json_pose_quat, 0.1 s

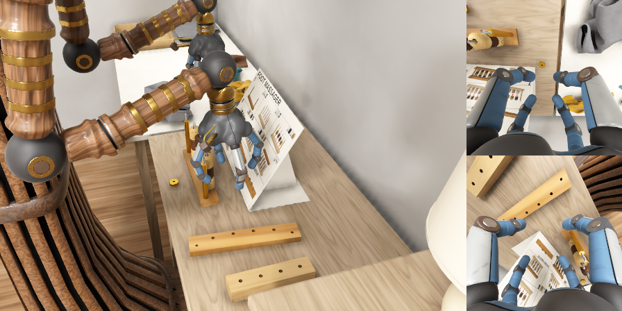R 400 -169 186, 7 -1 -100, -12 99 -2, 105, tips 0 -62 179, 62 0 179, 0 62 179, -62 0 179. L 459 321 213, 0 0 -100, -71 71 0, 59, tips 0 39 179, 39 1 179, 0 -39 179, -39 0 179. Base. Camera 176 -1028 836, 22 80 -56, 96 -27 -2
{"right": {"position": [0.400, -0.169, 0.186], "rotation": [0.034, -0.059, 0.998, -0.006], "gripper": 0.105, "thumb": [0.000, -0.062, 0.179], "index": [0.062, 0.000, 0.179], "middle": [0.000, 0.062, 0.179], "ring": [-0.062, 0.000, 0.179]}, "left": {"position": [0.459, 0.321, 0.213], "rotation": [0.001, 0.383, -0.924, 0.000], "gripper": 0.059, "thumb": [0.000, 0.039, 0.179], "index": [0.039, 0.001, 0.179], "middle": [0.000, -0.039, 0.179], "ring": [-0.039, 0.000, 0.179]}, "base": [0.000, 0.000, 0.000]}

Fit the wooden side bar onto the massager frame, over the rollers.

{"right": {"position": [0.405, -0.191, 0.176], "rotation": [0.025, -0.137, 0.990, -0.006], "thumb": [0.000, -0.063, 0.179], "index": [0.063, 0.000, 0.178]}}
